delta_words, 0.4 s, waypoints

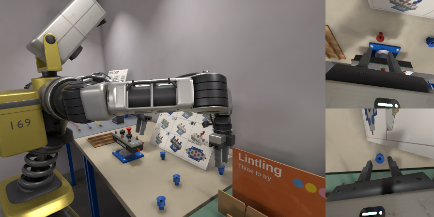R 212 352 660, 0 100 0, 70 0 71, 44. L -137 306 937, -26 95 -16, 52 0 -85, 44. Base. Camera 405, -1 20 98, 100 5 0

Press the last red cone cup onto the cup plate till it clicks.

R right 0 tipaway 0 L right 4 down 43 away 9 tipaway 1 cw 1 tipright 2 B499500500
